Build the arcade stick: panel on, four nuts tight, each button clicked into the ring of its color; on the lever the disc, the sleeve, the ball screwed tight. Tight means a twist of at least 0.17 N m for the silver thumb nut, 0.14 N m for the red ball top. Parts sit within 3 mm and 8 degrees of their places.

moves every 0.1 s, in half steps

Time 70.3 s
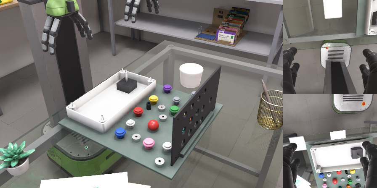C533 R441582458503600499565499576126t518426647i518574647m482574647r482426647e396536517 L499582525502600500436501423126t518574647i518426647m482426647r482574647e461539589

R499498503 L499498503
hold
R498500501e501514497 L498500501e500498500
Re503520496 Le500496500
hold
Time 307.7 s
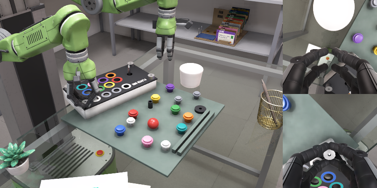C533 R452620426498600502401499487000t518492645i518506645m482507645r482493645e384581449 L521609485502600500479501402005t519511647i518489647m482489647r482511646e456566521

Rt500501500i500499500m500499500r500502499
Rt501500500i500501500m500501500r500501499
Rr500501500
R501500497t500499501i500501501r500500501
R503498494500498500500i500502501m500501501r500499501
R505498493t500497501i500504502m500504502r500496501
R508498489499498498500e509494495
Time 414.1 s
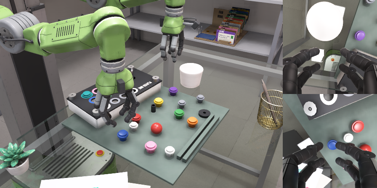C533 R484615399502600496591500542026t519478646i518521646m482521646r482479646e413565434 L527607482502600500460501408040t519528647i518472647m482472647r482528647e460559519

R522504470499510498500t500493500i500508500m500508500r500492500
R514504484499506498500
hold
hold
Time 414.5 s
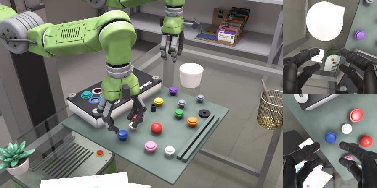C533 R487616396502600495592499538038t519473646i518527646m482527646r482473646e417564431 L526607482502600500460501408040t519528647i518472647m482472647r482528647e460559519

hold
hold
R500510500
R500524500
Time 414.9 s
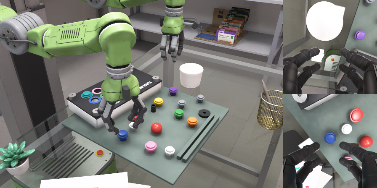C533 R487617396503600495592499539038t519473646i518527646m482527646r482473646e417564432 L526607482502600500460501408040t519528647i518472647m482472647r482528647e460559519

R500542500
R498552501
R496544500
R497528499
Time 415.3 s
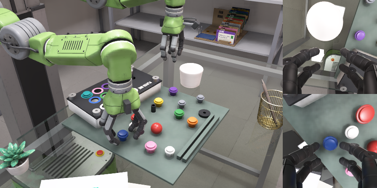C533 R487627396503600495592499539038t519473646i518527646m482527646r482473646e417568432 L526607482502600500460501408040t519528647i518472647m482472647r482528647e460559519

R498514501e500516500 Le502498499
R498504501
hold
hold
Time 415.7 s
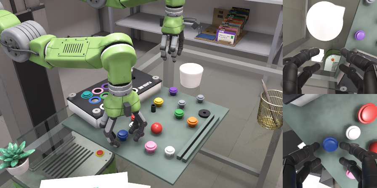C533 R487628395503600495592499539038t519473646i518527646m482527646r482473646e417570432 L526607482502600500460501408040t519528647i518472647m482472647r482528647e460559519

R499500503
R498502505
hold
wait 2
Rt500505500i500495500m500495500r500505500
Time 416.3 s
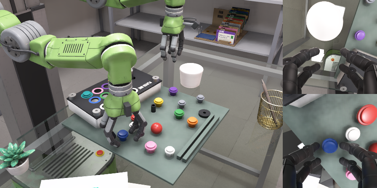C533 R487629396503600495592499539038t519473646i518527646m482527646r482473646e417570432 L526607482502600500460501408040t519528647i518472647m482472647r482528647e460559519

Rt500511500i500489500m500489500r500511500
Rt500502499i500496499m500496499r500504499
Rt500505499i500491498m500492498r500508498
Rt500508497i500487495m500490496r500510496
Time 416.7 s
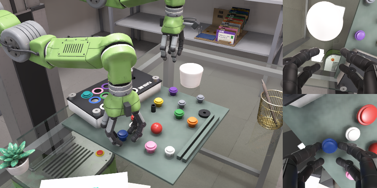C533 R487629396503600495592499539029t519477646i518522646m482520646r482480645e417570432 L526607482502600500460501408040t519528647i518472647m482472647r482528647e460559519

Ri500488496
Rt500510497i500487496m500492498r500508498
hold
Rt500510497
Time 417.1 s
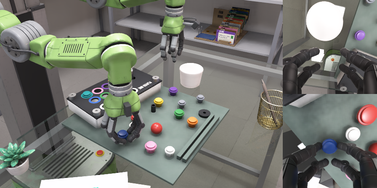C533 R487629396503600495592499539027t519478646i518521646m482509643r482491643e417570432 L526607482502600500460501408040t519528647i518472647m482472647r482528647e460559519

Ri500487496
hold
R498496501
R498492501
R498486501
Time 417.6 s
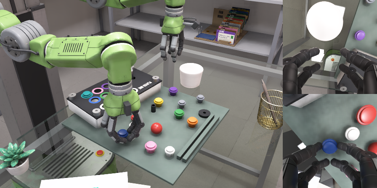C533 R487628396503600495592499539027t519478646i518522646m482509643r482491642e417570432 L526607482502600500460501408040t519528647i518472647m482472647r482528647e460559519

R498478501
R496468502
R496454505
R489446517
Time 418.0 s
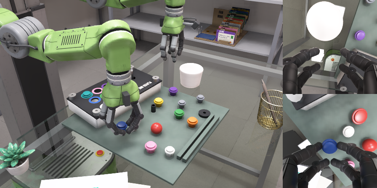C533 R487619397503600495592499539027t519479646i518522646m482509643r482491642e416568432 L526607482502600500460501408040t519528647i518472647m482472647r482528647e460559519

R475448534500502500500
R459454551
R448462568
R443474580501502502500
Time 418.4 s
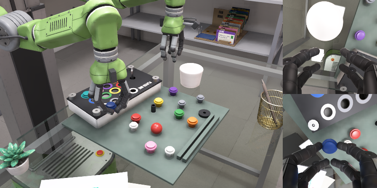C533 R477610409504600494593498538027t519479646i518522646m482509643r482492642e407565439 L526607482502600500460501408040t519528647i518472647m482472647r482528647e460559519

R443488585e439502539 Le502498499
R444500582
R447508578
R455516565501502502500
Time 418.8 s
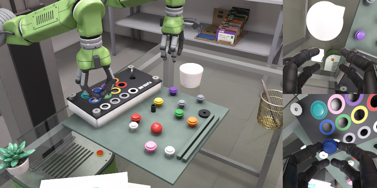C533 R466610426504600494593499537027t519479646i518522646m482509643r482492642e393566447 L526607482502600500460501408040t519528647i518472647m482472647r482528647e460558519

R466524543
R478526523
R492524511503500501500
R499516503
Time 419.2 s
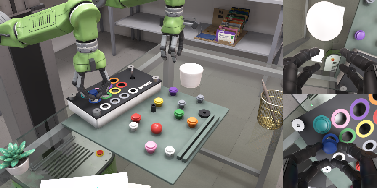C533 R462616431503600495593499536027t519479646i518522646m482509643r482492642e387568449 L526607482502600500460501408040t519528647i518472647m482472647r482528647e460558519

hold
hold
R498500501
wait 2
R498502501
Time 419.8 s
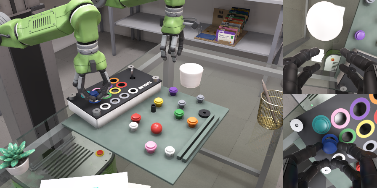C533 R462616431503600495593499536027t519479646i518522646m482509643r482492642e387568449 L526607482502600500460501408040t519528647i518472647m482472647r482528647e460559519

R498504501
hold
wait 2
R501500502
R502500504
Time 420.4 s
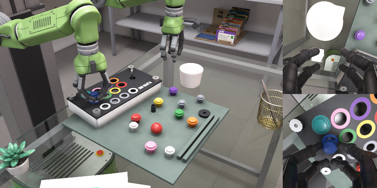C533 R463617431503600495593499536027t519479646i518522646m482509643r482492642e387568449 L526607482502600500460501408040t519528647i518472647m482472647r482528647e460559519

hold
hold
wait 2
R496498500
hold
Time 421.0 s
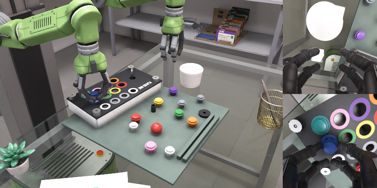C533 R463617431503600495593499536027t519479646i518522646m482509643r482492642e387568449 L526607482502600500460501408040t519528647i518472647m482472647r482528647e460559519

hold
R498500501
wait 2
R498502501
R498506501
R498508501
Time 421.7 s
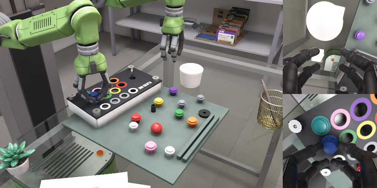C533 R462618431503600495593499536027t519479646i518522646m482509643r482492642e387569449 L526607482502600500460501408040t519528647i518472647m482472647r482528647e460559519

R498508501
Rt500510497i500487497m500498500r500502500
hold
R498500501
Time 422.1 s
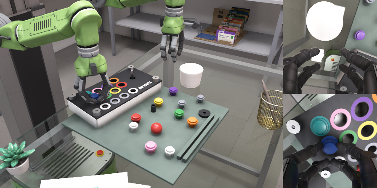C533 R463619431503600495593499536022t519481646i518520646m482508643r482493643e386569449 L526607482502600500460501408040t519528647i518472647m482472647r482528647e460559519

Rt500510497i500486495m500498499
hold
hold
R500502500t500508498i500489497m500499500
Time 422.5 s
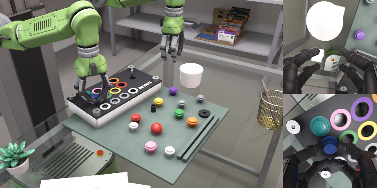C533 R462619431503600495593499536024t519480646i518521647m482507642r482493643e386569449 L526607482502600500460501408040t519528647i518472647m482472647r482528647e460559519

Rt500503499i500496499
Rt500500499i500499500m500501500r500499500
Rt500500499i500501500m500502500r500498500
Rt500499499m500503500r500497500
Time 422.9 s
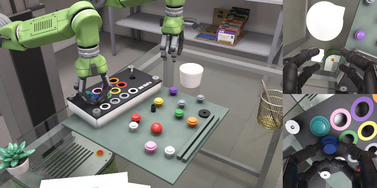C533 R463619431503600495593499536028t519478646i518522647m482508643r482492643e387569449 L526607482502600500460501408040t519528647i518472647m482472647r482528647e460559519

Rt500499499i500502499m500503500r500497500
Rt500495500i500505499m500509501r500492501
Rt500493501i500506500m500514503r500487503
Rt500495501i500504500m500513503r500487503
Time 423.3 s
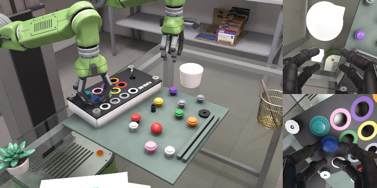C533 R463619431503600495593499536037t519473646i518526646m482516644r482484644e387569449 L526607482502600500460501408040t519528647i518472647m482472647r482528647e460559519

Rt500499500i500501500m500510502r500490502
R497498499t500502500m500506501r500494501
R498490501i500499500
R498482501t500502500i500497500m500499501r500501501
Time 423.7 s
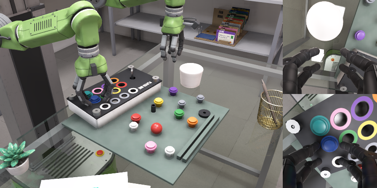C533 R463619431503600495593499536039t519473647i518528647m482526646r482474646e387569449 L526607482502600500460501408040t519528647i518472647m482472647r482528647e460559519

R499484498t500507500i500492500m500492501r500508501
R499490498t500512500i500488500m500489500r500511500
Rt500512500i500488500m500489500r500511500
Rt500503499i500495499m500495499r500505499
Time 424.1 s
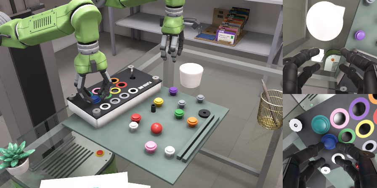C533 R463616431503600495593499536017t519484647i518517647m482517647r482484647e387568449 L526607482502600500460501408040t519528647i518472647m482472647r482528647e460559519

Rt500501500i500499500m500499500r500501500
Rt500505500i500495500m500495500r500505500
Rt500504500i500496500m500496500r500504500
Rt500505500i500495500m500495500r500505500
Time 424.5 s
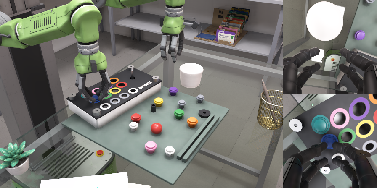C533 R463616431503600495593499536008t519488646i518512646m482512646r482489646e387568449 L526607482502600500460501408040t519528647i518472647m482472647r482528647e460559519

Rt500505500i500495500m500495500r500505500
Rr500505500
Rt500505500i500495500m500495500r500505500
Rt500502500i500497500m500498500r500502500
Rt500504499i500494498m500494498r500506498
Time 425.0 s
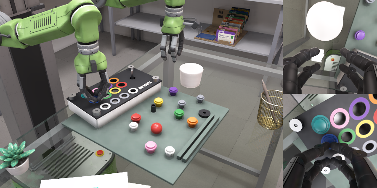C533 R463616431503600495593499536000t519494647i518508647m482507647r482493647e387568449 L526607482502600500460501408040t519528647i518472647m482472647r482528647e460559519

R500504500t500508497i500488495m500488495r500512495
R500508500t500510495i500486493m500485493r500515493
R498510501i500486493
R496510502
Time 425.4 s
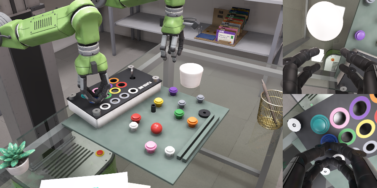C533 R463618431503600495593499536000t519495646i518506646m482506647r482495647e387568448 L526607482502600500460501408040t519528647i518472647m482472647r482528647e460558519

hold
hold
R496500500
R497492499i500487494
R510484490t500506497i500491496m500490495r500509495
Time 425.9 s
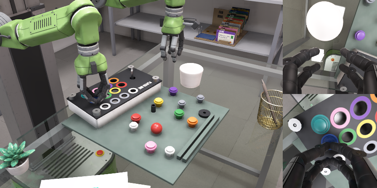C533 R463617430503600495593499536000t519495646i518506646m482506647r482495647e387568448 L526607482502600500460501408040t519528647i518472647m482472647r482528647e460559519

R525480480500502500500t500500499i500498498m500497498r500502498
R539482468500504500500t500493500i500506500m500506500r500493500
R552486457500504500500t500496500i500503500m500503500r500497500
R562494451499506498500t500492501i500508501m500508501r500492501
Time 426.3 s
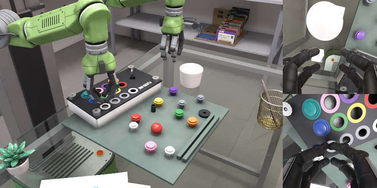C533 R471614424502600495594500534003t519490646i518509646m482509646r482491646e397566445 L526607482502600500460501408040t519528647i518472647m482472647r482528647e460559519

R569498447499506498500t500497501i500504501m500504501r500496501
R571498446499504498500t500492500i500508500m500509500r500491500
R569496447499504498500t500498500i500502500m500503500r500497500
R557500454499504498500t500494500i500507500m500507500r500493500
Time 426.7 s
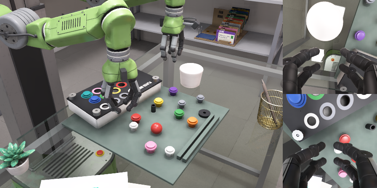C533 R487614412501600496595500530016t519483646i518516646m482516647r482484647e414563438 L527607482502600500460501408040t519528647i518472647m482472647r482528647e460559519

R541504462498504496500t500498500i500503500m500503500r500497500
R525506475t500493500i500508500m500508500r500492500
R514506488t500494500
R506504494
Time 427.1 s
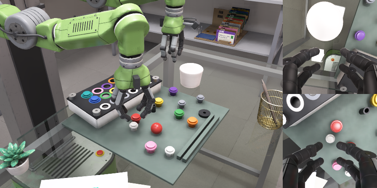C533 R494615406502600495596499529029t519477647i518522646m482523647r482477647e421562435 L526607482502600500460501408040t519528647i518472647m482472647r482528647e460559519

hold
hold
hold
R498510501
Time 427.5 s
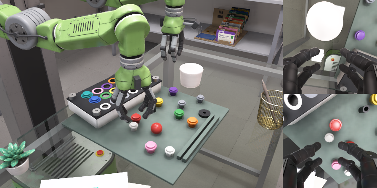C533 R495615406503600495596499529033t519475647i518524646m482525647r482475647e421562434 L526607482502600500460501408040t519528647i518472647m482472647r482528647e460559519

R497524499
R497540499
R497552499
R497546499
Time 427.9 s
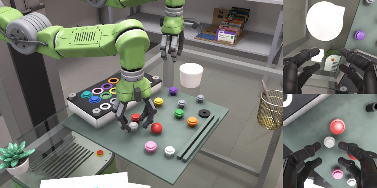C533 R494625405502600495596499529033t519475647i518524646m482525647r482475647e421565434 L526607482502600500460501408040t519528647i518472647m482472647r482528647e460559519

R497530499
R498514501
hold
R498498501
hold
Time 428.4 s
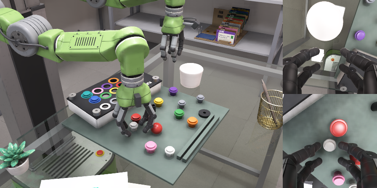C533 R494628405503600495596499529033t519475647i518524646m482525647r482475647e421567435 L526607482502600500460501408040t519528647i518472647m482472647r482528647e460559519

hold
R498500501
R498502501
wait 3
Rt500506500i500495500m500494500r500506500
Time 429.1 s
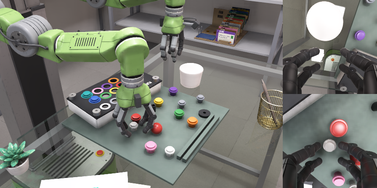C533 R494629405503600495596499529033t519475647i518524646m482525647r482475647e421567435 L526607482502600500460501408040t519528647i518472647m482472647r482528647e460559519

Rt500511500i500489500m500488500r500512500
Rt500503499i500496499m500495499r500505499
Rt500505498i500491497m500491497r500509497
Rt500508496i500486494m500490495r500510495
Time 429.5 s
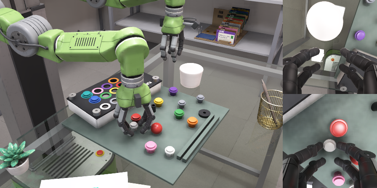C533 R494629405503600495596499529024t519480646i518520646m482516646r482484646e421567435 L526607482502600500460501408040t519528647i518472647m482472647r482528647e460559519

Ri500488496
Rt500510497i500487496m500493498r500507498
hold
hold
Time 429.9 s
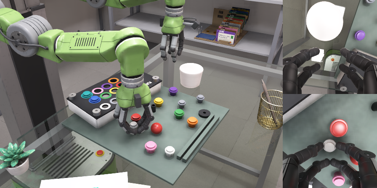C533 R494629405503600495596499529022t519481646i518519646m482507643r482493643e421567435 L526607482502600500460501408040t519528647i518472647m482472647r482528647e460559519

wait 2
R497492499
R497486499
R498478501
R497470504500498500500
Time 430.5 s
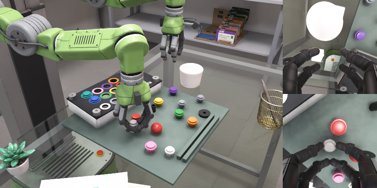C533 R494626405503600495596499529022t519481646i518519646m482507643r482493643e420566435 L526607482502600500460501408040t519528647i518472647m482472647r482528647e460559519

R490458510498486501500
R480450518501468502500
R467454531501444502500
R457464543500426500500
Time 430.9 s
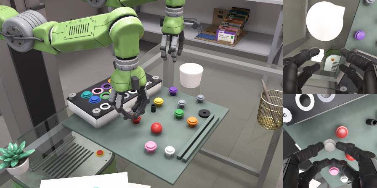C533 R490616409504600495586499551022t519481646i518519646m482507643r482493643e416565437 L527607482502600500460501408040t519528647i518472647m482472647r482528647e460558519

R453476548500416500500
R453484548501412502500
R455494547501414502500
R458500545501422502500
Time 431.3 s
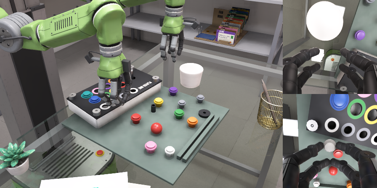C533 R480613420507600498539499592022t519481646i518519646m482507643r482493643e405568442 L526607482502600500460501408040t519528647i518472647m482472647r482528647e460558519

R465506537501436502500
R474510528501450502500e480520509 Le502498499
R483514516501472502500
R492516506
